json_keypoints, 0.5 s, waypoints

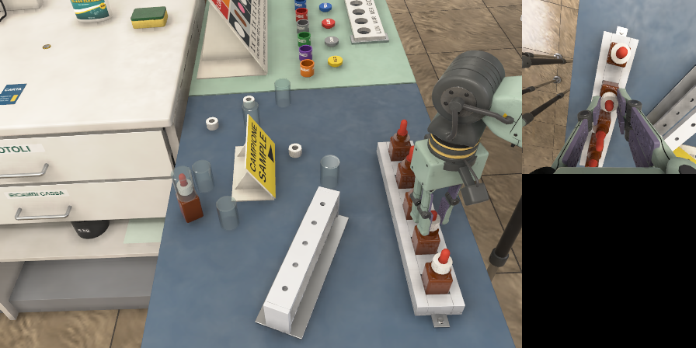R 469 154 106, 0 0 -100, 98 20 0, 25. Base. Camera 697 639 715, 5 -70 -71, -100 1 -8
{"arm": {"points": [468.6, 154.2, 226.3, 446.6, 149.7, 106.3, 491.0, 158.8, 106.4]}, "base": [0.0, 0.0, 0.000]}

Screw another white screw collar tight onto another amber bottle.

{"arm": {"points": [468.4, 154.4, 223.2, 447.7, 158.3, 103.2, 489.7, 150.4, 103.3]}, "base": [0.1, 0.0, 0.000]}
